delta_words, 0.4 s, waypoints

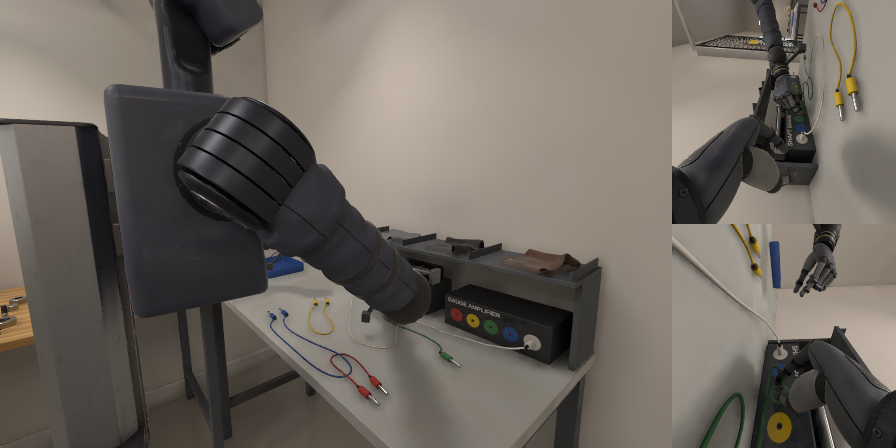R 155 384 991, 49 58 65, -61 -31 73, 1, tips 16 35 124, 16 58 125, 7 45 63, -10 43 55, -22 42 50. L -42 331 1130, 75 61 27, -54 31 78, 12, tips 15 -28 125, 15 -67 125, 6 -44 74, -10 -41 66, -21 -39 60. Base. Camera 432, 0 15 99, 100 2 0

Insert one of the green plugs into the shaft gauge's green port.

R right 9 away 5 tipaway 0 close 1t502529487i506471484m500500500r500500500l501499501 L right 1 close 1t500500500i500500500m500500500r500500500l500500500
